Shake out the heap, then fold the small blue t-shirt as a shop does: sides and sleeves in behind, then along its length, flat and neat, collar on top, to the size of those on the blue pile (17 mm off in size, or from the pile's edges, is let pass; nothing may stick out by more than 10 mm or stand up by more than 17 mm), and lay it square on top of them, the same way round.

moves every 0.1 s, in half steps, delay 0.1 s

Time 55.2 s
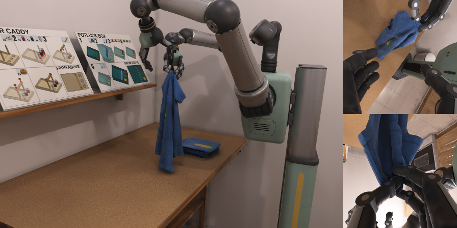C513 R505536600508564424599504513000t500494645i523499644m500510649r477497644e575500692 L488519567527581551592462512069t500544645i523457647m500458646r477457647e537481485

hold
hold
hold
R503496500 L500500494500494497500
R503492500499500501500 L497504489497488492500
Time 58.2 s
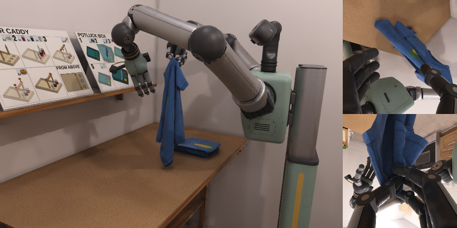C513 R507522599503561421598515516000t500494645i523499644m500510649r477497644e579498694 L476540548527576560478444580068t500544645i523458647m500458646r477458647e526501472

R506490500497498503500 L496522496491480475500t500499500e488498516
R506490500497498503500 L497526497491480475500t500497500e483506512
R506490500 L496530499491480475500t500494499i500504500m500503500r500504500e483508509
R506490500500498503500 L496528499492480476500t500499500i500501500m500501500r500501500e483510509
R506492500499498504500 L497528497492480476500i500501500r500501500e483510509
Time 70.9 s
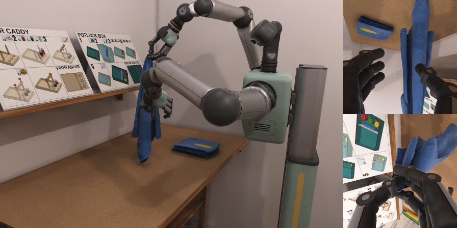C513 R479516605441579517574561471000t500495644i523499644m500511649r477495644e583469636 L488569561506562578400500508051t500535645i523466647m500466647r477467647e534540448

R504496504522474494500
R506496505524474492500e494502492
R503496506522474491500e487504493
R502500504522476491500
R503500506522476491500
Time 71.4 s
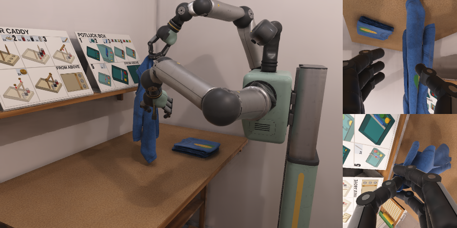C513 R479516606443580520582558503000t500495644i523499644m500511649r477495644e583469634 L488569561506562578400500508051t500535645i523466647m500466647r477467647e534540448

R504498504522474491500
R504498504522474491500e493504490
R503498506522474491500
R502498507522476491500e493504488
R502498507522476491500
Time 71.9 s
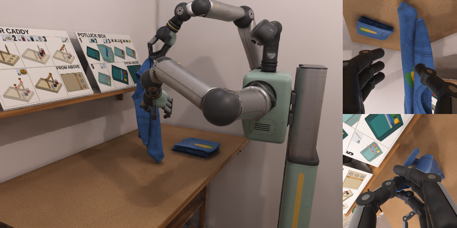C513 R479516607445580524582546535000t500495644i523499644m500511649r477495644e583469631 L488569561506562578400500508051t500535645i523466647m500466647r477467647e534540448

R502498504522474491500
R504498504522474491500e497504486
R504498504522476491500e491506492
R503498506518478492500
R503498506514484494500
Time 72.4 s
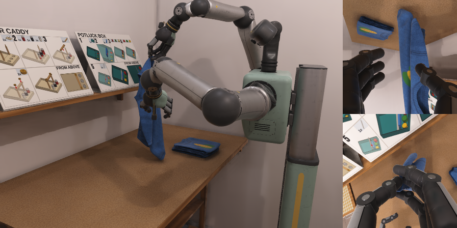C513 R478516608446579528574529561000t500496644i523499644m500511649r477495644e582469628 L488569561506562578400500508051t500535645i523466647m500466647r477467647e534540448

R504498504511490497500
R506498500507494498500
hold
hold
hold
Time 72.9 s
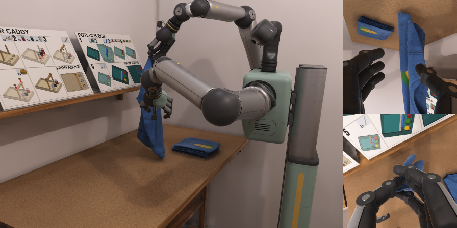C513 R478516608446579529570522568000t500496644i523499644m500511649r477495644e583469626 L488569561506562578400500508051t500535645i523466647m500466647r477467647e534540448

hold
hold
R503498503
hold
hold
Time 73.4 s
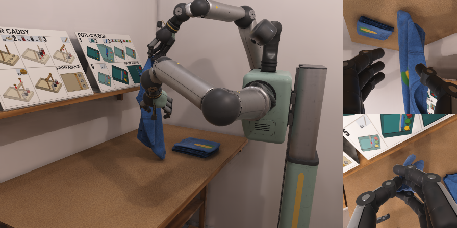C513 R478516609446579529570522568000t500496644i523499644m500511649r477495644e583469626 L488569561506562578400500508051t500535645i523466647m500466647r477467647e534540448

hold
hold
hold
hold
hold
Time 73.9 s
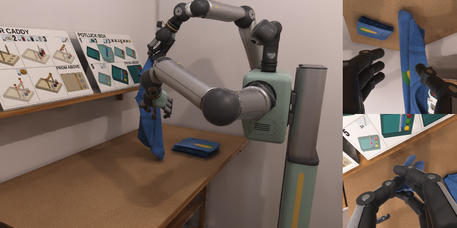C513 R478516609446579529570522568000t500496644i523499644m500511649r477495644e583469626 L488569561506562578400500508051t500535645i523466647m500466647r477467647e534540448

hold
hold
hold
hold
hold
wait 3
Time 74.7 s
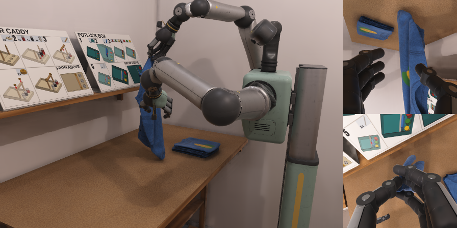C513 R478516609446579529570522568000t500496644i523499644m500511649r477495644e583469626 L488569561506562578400500508051t500535645i523466647m500466647r477467647e534540448

hold
hold
hold
hold
hold
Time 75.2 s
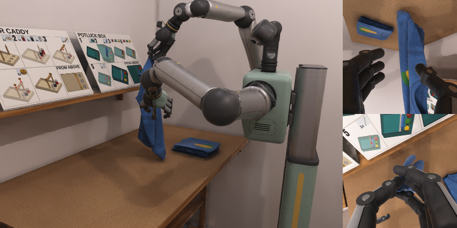C513 R478516609446579529570522568000t500496644i523499644m500511649r477495644e583469626 L488569561506562578400500508051t500535645i523466647m500466647r477467647e534540448

hold
hold
hold
R507498501500494500500 L500502503503502500500
R508498500500488500500 L499506504504504498500t500499500
R508498500499482501500e498500537 L496510507508506497500i500501500m500501500
